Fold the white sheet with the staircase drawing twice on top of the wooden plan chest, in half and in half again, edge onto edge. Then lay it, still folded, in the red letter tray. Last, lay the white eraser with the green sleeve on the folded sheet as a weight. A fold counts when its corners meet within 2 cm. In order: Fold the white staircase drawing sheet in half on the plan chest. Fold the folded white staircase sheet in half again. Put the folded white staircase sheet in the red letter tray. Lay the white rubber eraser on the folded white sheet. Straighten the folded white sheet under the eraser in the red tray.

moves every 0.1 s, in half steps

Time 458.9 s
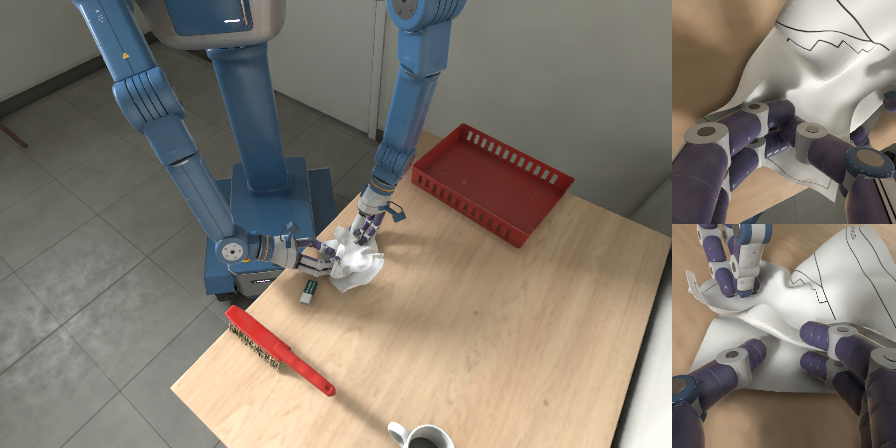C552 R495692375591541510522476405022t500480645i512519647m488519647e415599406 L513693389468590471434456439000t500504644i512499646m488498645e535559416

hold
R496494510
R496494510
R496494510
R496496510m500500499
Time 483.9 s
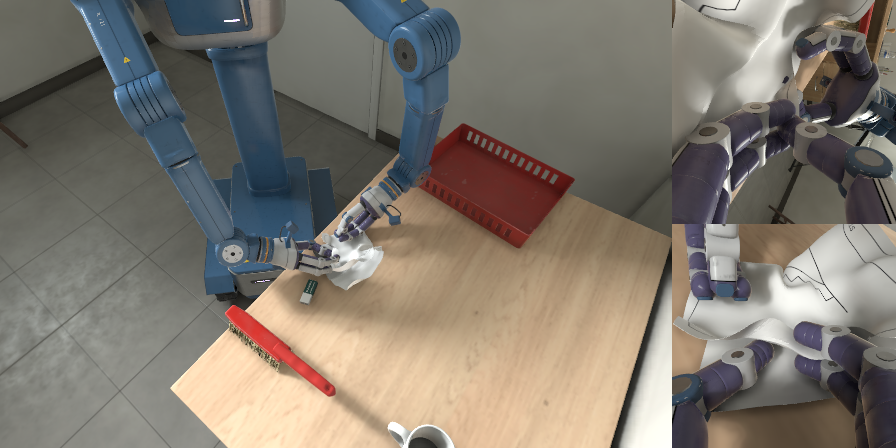C552 R495693375591540512527467410013t500484644i512515647m488515646e414601406 L502689390426543448465410476000t500504645i512500646m488498645e539582422

L524506508
L516510504
L506512500
Rt500498501 L500512500
L498510502
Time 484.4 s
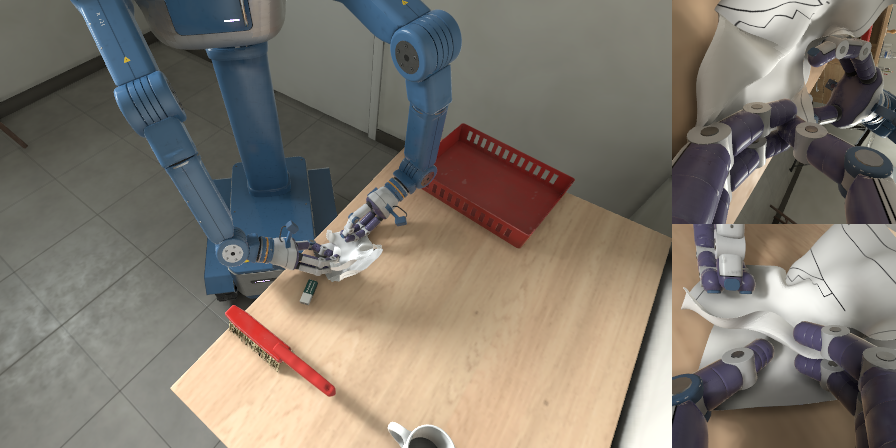C552 R495693375591540512527467410013t500484644i512514647m488515646e414601406 L506690390426543448465410476000t500504645i512500646m488498645e540585423

Li500507497
L500504500
Li500507496
Lm500506497
hold
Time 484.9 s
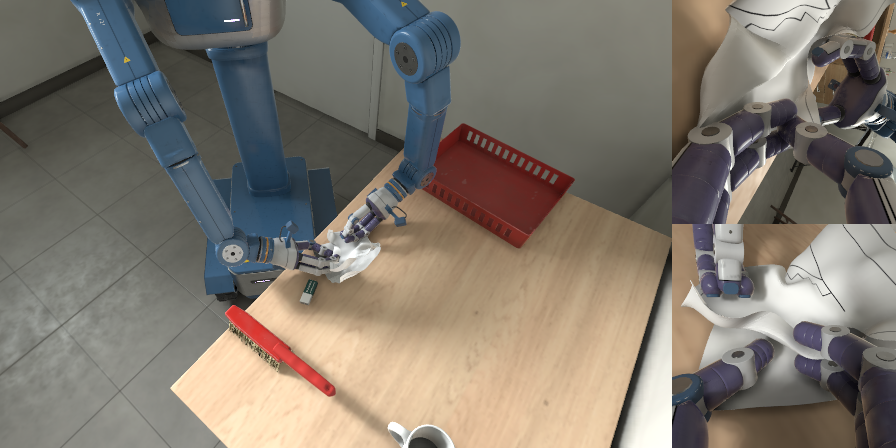C552 R495693375591540512527467410013t500484644i512514647m488515646e414601406 L505691390426543448464410476000t500504645i512500646m488499645e539585423

hold
hold
hold
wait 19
R496490508506504502500
R492488508512506502500
